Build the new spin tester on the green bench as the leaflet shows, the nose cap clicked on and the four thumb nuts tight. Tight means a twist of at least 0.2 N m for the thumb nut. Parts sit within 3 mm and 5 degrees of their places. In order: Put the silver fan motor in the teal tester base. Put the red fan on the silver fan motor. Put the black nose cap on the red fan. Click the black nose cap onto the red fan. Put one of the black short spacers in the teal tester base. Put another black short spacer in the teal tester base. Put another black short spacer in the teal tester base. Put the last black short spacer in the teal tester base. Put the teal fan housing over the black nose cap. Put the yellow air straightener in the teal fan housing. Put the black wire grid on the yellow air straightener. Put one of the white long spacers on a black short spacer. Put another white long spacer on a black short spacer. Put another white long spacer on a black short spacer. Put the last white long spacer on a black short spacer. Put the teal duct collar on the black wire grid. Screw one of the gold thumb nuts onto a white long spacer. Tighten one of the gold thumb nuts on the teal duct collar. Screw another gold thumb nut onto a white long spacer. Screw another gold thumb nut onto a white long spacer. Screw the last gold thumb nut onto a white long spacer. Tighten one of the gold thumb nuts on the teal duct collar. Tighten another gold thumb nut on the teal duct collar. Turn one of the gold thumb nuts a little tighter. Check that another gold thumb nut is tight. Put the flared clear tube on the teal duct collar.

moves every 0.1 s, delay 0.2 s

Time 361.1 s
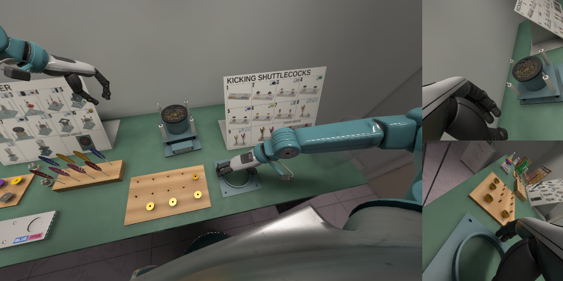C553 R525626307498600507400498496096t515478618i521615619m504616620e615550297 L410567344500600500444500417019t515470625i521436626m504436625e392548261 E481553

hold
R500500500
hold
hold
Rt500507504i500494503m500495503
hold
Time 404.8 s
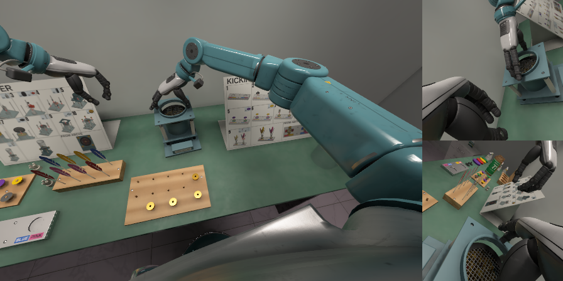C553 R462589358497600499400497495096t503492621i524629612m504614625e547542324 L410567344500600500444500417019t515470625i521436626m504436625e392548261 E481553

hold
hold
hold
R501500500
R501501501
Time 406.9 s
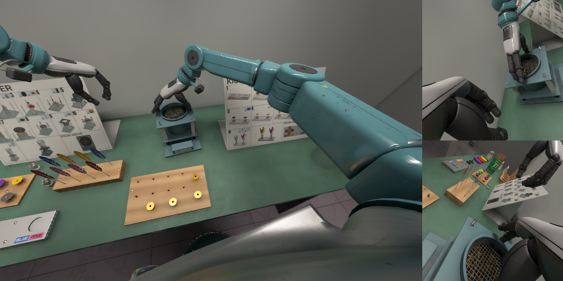C553 R463593359497600499400497495096t502488621i524629612m504619624e547545324 L410567344500600500444500417019t515470625i521436626m504436625e392548261 E481553

Rm500497500
Rm500496501
hold
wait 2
R500497500
R500493500
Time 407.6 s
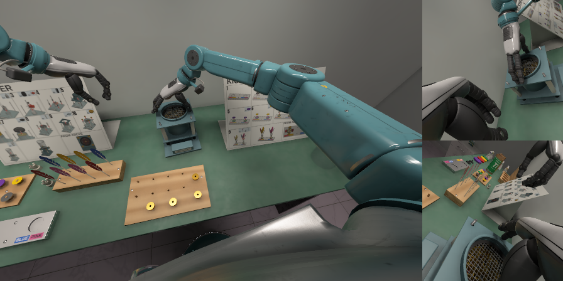C553 R463593359497600499400497495096t503489621i524629612m504624622e547545324 L410567344500600500444500417019t515470625i521436626m504436625e392548261 E481553

R500489500
R500487500
R500487500
R500488500
R500491500
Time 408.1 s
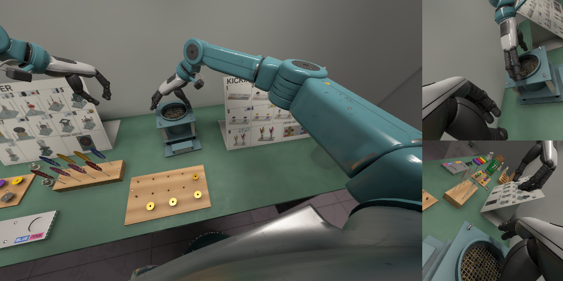C553 R463588359497600499400497495096t503489621i524629612m504624622e547543324 L410567344500600500444500417019t515470625i521436626m504436625e392548261 E481553

R500493500
hold
hold
hold
Ri499498501
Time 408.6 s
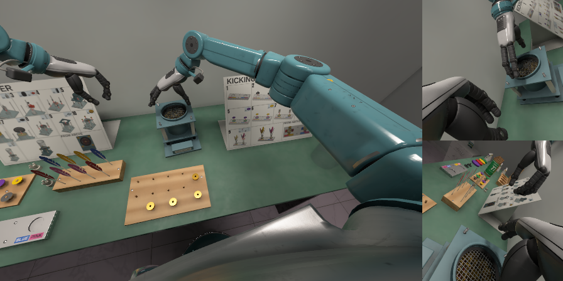C553 R463585359497600499400497495096t503489621i524628612m504624622e547541324 L410567344500600500444500417019t515470625i521436626m504436625e392548261 E481553

Rt503500501i499493505m500497501
Rt506499501i498488507m500491502
Rt508500501i498486508m500486503
Rt509499501i498484508m500487503
Ri499490505
hold
Ri500498501
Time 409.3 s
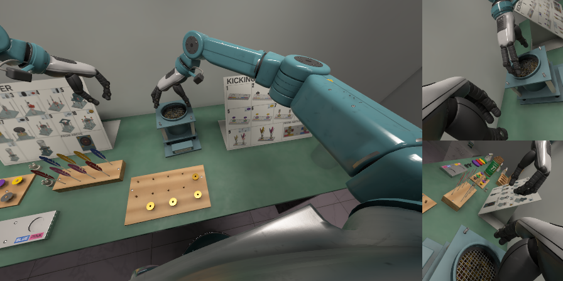C553 R463585359497600499400497495096t513488623i522609623m504609625e547541324 L410567344500600500444500417019t515470625i521436626m504436625e392548261 E481553

hold
R502499496500499500500t500505502i500495501m500494500
R506499489500498500500t500511502i500489501m500488500
R511499480500496500500t500512501i500487500e521497502
R515498472500494499500t500512501i500489500m500489500
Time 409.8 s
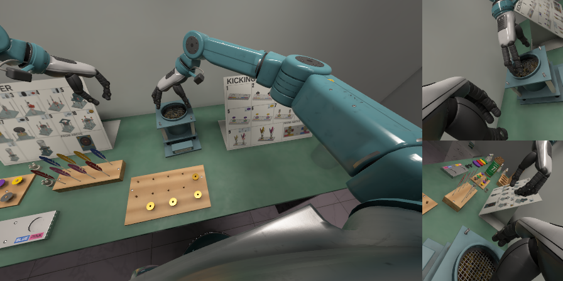C553 R463584357497600499400497494096t515490624i521602625m504603626e548541324 L410568344500600500444500417019t515470625i521436626m504436625e392548261 E481553

R517499466500492499500t501507500i500489500m500489500
R518504461500492499500i500487500m500489499
R517510459500492499500t500502498i500488500m500488500
R516516458500492499500t500508499i500494500m500488500e524506498
R515522457499492499500t500510500i500495500m500494500
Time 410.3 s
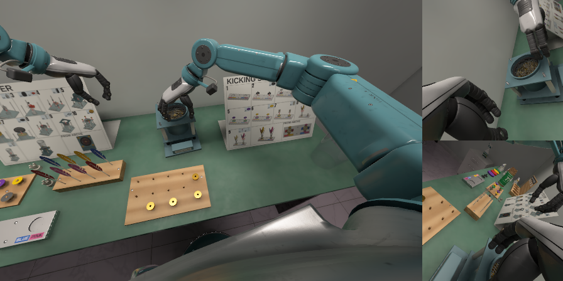C553 R472585341498600500402498482064t516504625i521581625m504585625e561541325 L410568344500600500444500417019t515470625i521436626m504436625e392548261 E481553

R515525457499493499500t500511500i500496500m500495500
R514526458499493500500t499500500i500499500m500499500
R513526458500493500500t500508499i500493499m500495499e514510495
R512526461500494499500t500502500i500499500m500498500
R510524468500495499500t500505500m500499500
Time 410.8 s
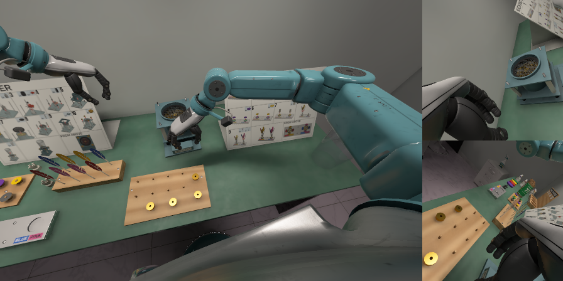C553 R480597318499600500405499469046t515514625i521574625m504575625e573545323 L410567344500600500444500417019t515470625i521436626m504436625e391548261 E481553

R508524476499496500500t500508499i500497499m500498499
R506523483499497500500t501519496i499489497m500494498
R504524489t500502500i500501500m500500501
R502525493t500494501i500506501m500503501
R502524495
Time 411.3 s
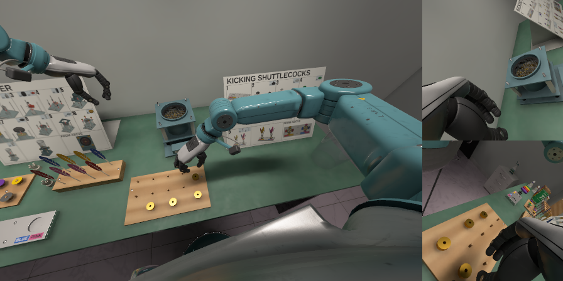C553 R484610305500600500407500462023t516529622i521565623m504569624e576552321 L410567344500600500444500417019t515470625i521436626m504436625e392548261 E481553

R502519496i500503501
R501512498
R500505500
R500502500
hold
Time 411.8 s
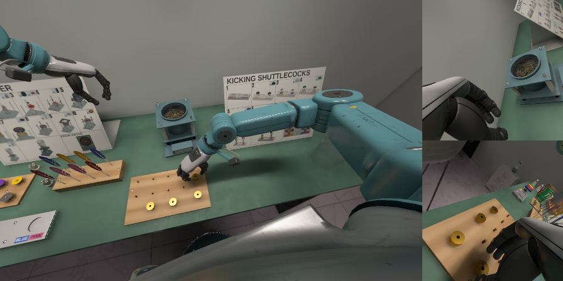C553 R485620303500600500407500462038t515520624i521573626m504573625e576557319 L410567344500600500444500417019t515470625i521436626m504436625e392548261 E481553

hold
R500500500500498500500
R500501501500496500500e497496502
R500502501501495500500
R500503500500494500500
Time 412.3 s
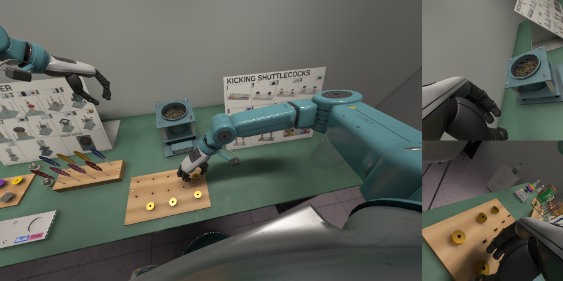C553 R485620303500600500408500460038t515520624i521573626m504573625e576558319 L410567344500600500444500417019t515470625i521436626m504436625e392548261 E481553

R500503500500494500500
R500503500500495500500
R500503500500496500500
R500504500500497500500
R500506500
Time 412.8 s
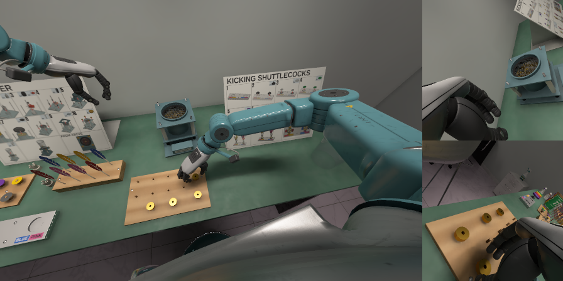C553 R485621303500600500412500452038t515520624i521573626m504573625e575557320 L410567344500600500444500417019t515470625i521436626m504436625e392548261 E481553

R500508500
hold
hold
R500500500
hold
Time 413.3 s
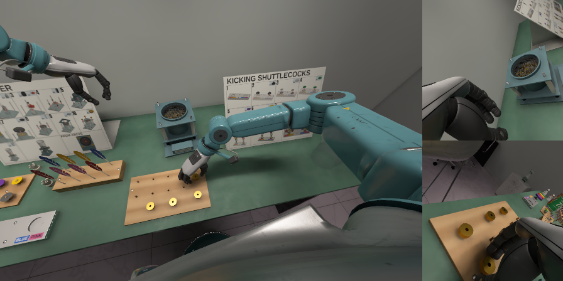C553 R485624303500600500413500450038t515520624i521573626m504573625e574559319 L410567344500600500444500417019t515470625i521436626m504436625e392548261 E481553

hold
Rt500505500i500494500m500496500
hold
Rt500505500i500494499m500495500
Rt500504500i500494499m500495500
Rt500503500i500495500m500496500
Rt500503500m500495500
Rt500504500i500501500m500495500
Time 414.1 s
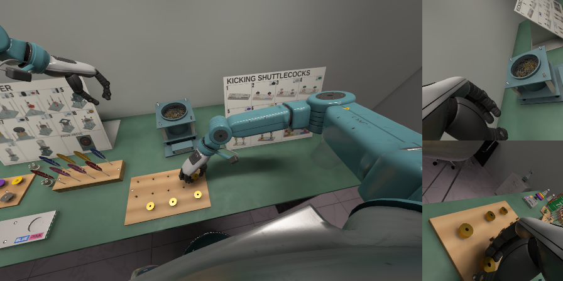C553 R485624303500600500413500450026t515526624i521566625m504567625e574559319 L410567344500600500444500417019t515470625i521436626m504436625e392548261 E481553

Rt500499500m500495500
Rt500501500i500498500m501500500
Rt500505499i500495499m500499499
Rt500507498m500500499
Rt500505499
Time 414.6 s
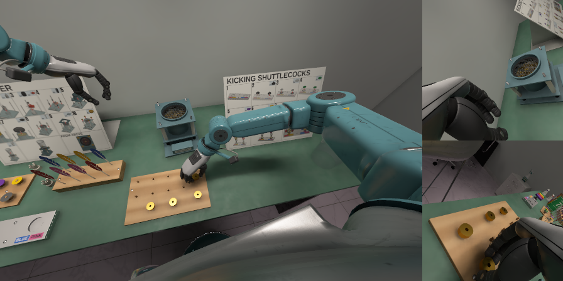C553 R485624303500600500413500450022t516527624i521564625m504563626e574559319 L410567344500600500444500417019t515470625i521436626m504436625e392548261 E481553

Rt500505499m500499500
R500499500
R500496500
R500492500m500498499
R500489500
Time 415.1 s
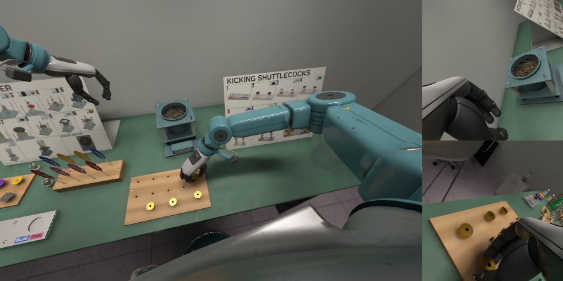C553 R485624303500600500413500450020t515528624i521563625m504563625e574559319 L410567344500600500444500417019t515470625i521436626m504436625e392548261 E481553

R500487500
R500483499
R500478500
R500469501500499500500
R500462503e501479505
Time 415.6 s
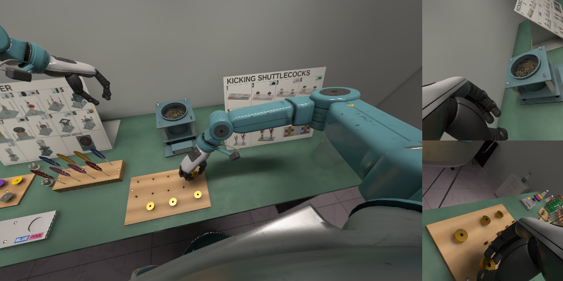C553 R485618303500600501413500450020t515528624i521563625m504563625e575556320 L410567344500600500444500417019t515470625i521436626m504436625e392548261 E481553

R499459509500499500500
R497460517500498500500
R497463527500496500500
R496466534499495499500
R496468538499495499500
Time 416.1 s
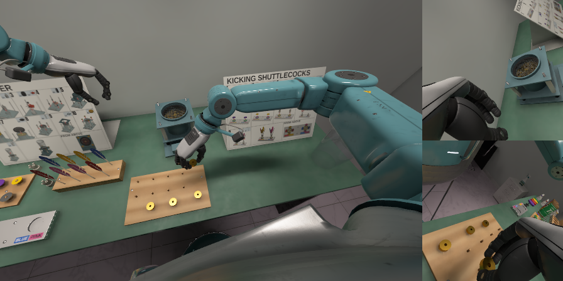C553 R485599307499600501414500448020t515528624i521563625m504563625e575546322 L410567344500600500444500417019t515470625i521436626m504436625e392548261 E481553

R496470538500495500500t501506499
R497477534500495500500t502507498i500496499e486488503
R497485530500496500500i500495499
R497491526501497500500
R497495522501498500500t500507499m500498499
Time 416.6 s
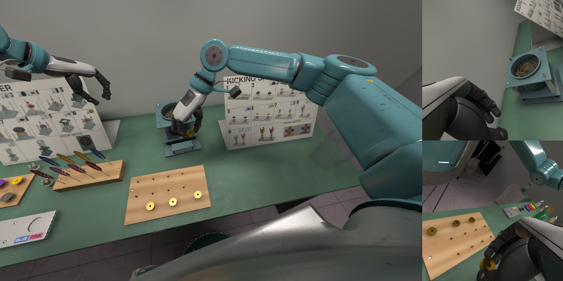C553 R483583325500600500420500441020t516528624i521563625m504563625e569540324 L410567344500600500444500417019t515470625i521436626m504436625e392548261 E481553

R498498522501498500500
R498500523500497500500t500504499i499497499
R498502523m500499500
R498504523500498499500t501505499i500496499
R498504523501497499500i500497499
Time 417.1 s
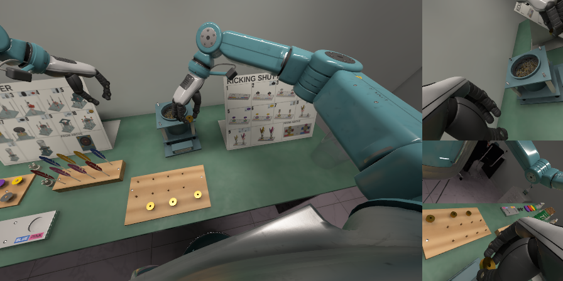C553 R481580338499600500423499436019t516528624i521563625m504563625e561539325 L410567344500600500444500417019t515470625i521436626m504436625e391548261 E481553

R497503522501497500500
R498504517t500506499i500496499m500498499
R499506511t500507498i500495499
R499508505t500504499i500496499
R499509502
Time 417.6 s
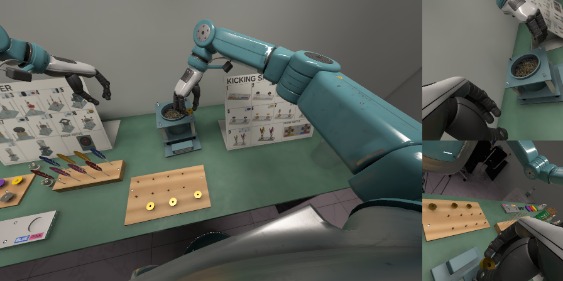C553 R480582349500600500426500433020t516528624i521563625m504563625e551539325 L410567344500600500444500417019t515470625i521436626m504436625e392548261 E481553

R500507501
Rt500505499i499497499
hold
hold
R500501500
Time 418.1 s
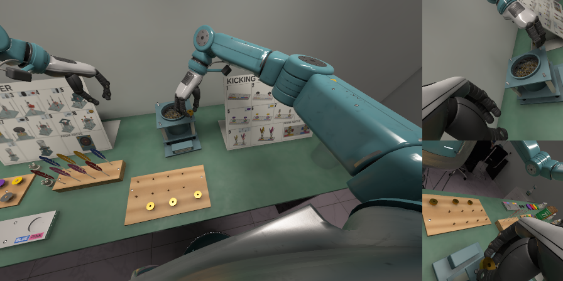C553 R480586351500600500426500433020t516528624i521563625m504563625e549541324 L410567344500600500444500417019t515470625i521436626m504436625e392548261 E481553

R501503500
R501505500501499501500
R501504500
R500503500500500500500e501498500
R500503500
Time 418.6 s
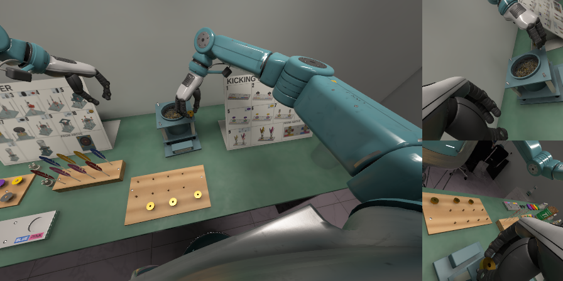C553 R480587351499600501426500433020t516528624i521563625m504563625e550541324 L410567344500600500444500417019t515470625i521436626m504436625e392548261 E481553

hold
R500501500
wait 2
R500501500
R500502500
R500502500
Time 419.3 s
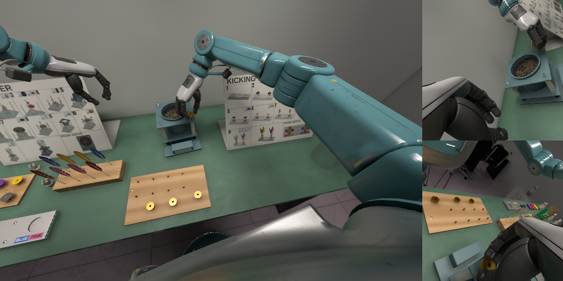C553 R480588351499600501426500433020t516528624i521563625m504563625e550541324 L410567344500600500444500417019t515470625i521436626m504436625e392548261 E481553

R499502500
hold
hold
hold
R500501500
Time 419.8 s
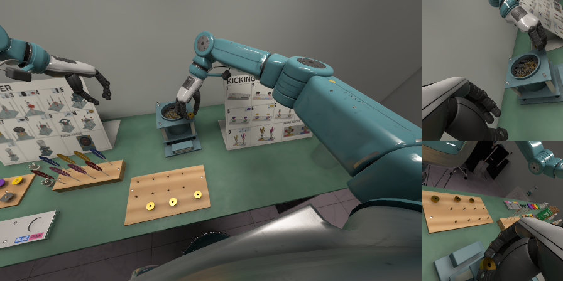C553 R480589351499600501426500433020t516528624i521563625m504563625e550542324 L410567344500600500444500417019t515470625i521436626m504436625e392548261 E481553

hold
R501502500
R501502500
hold
hold
hold
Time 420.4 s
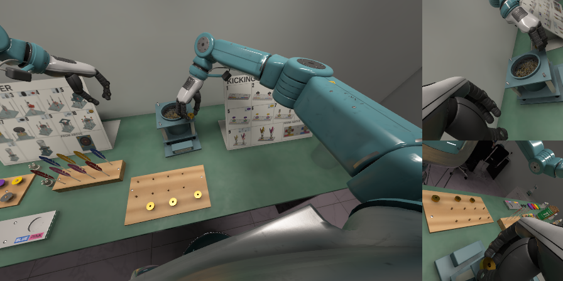C553 R480590351499600501426500433020t516528624i521563625m504563625e550542324 L410567344500600500444500417019t515470625i521436626m504436625e392548261 E481553

R500501500
R500502500
R499502500
R499502500
hold
hold
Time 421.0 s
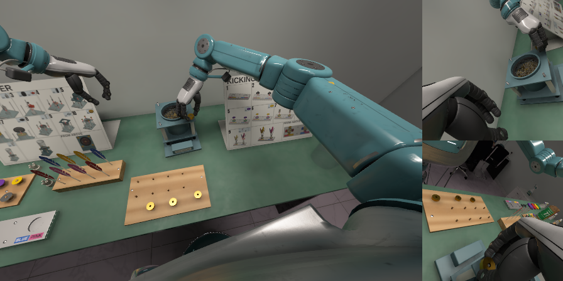C553 R480591351499600501426500433020t516528624i521563625m504563625e550542324 L410567344500600500444500417019t515470625i521436626m504436625e392548261 E481553

R500501500
R500502500
hold
Rt500506499m501499500
Rt500507498i500496499
R500502500
hold
R500502500500502500500t500510497i500493498m500497499
R499502500499505500500t500511497
R499501500499510499500
R499501500500514499500
R500501500500517500500
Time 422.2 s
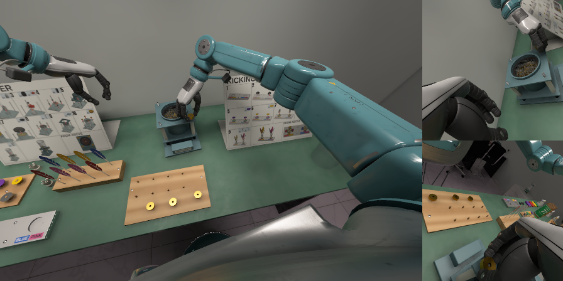C553 R480591351499600500423500437019t515529624i521562625m504563625e551543324 L410567344500600500444500417019t515470625i521436626m504436625e391548261 E481553

R500501500500518500500
R499501500500518500500e519497500
R499501501500518501500
R499501501500518501500t503511498
R499501501500518500500
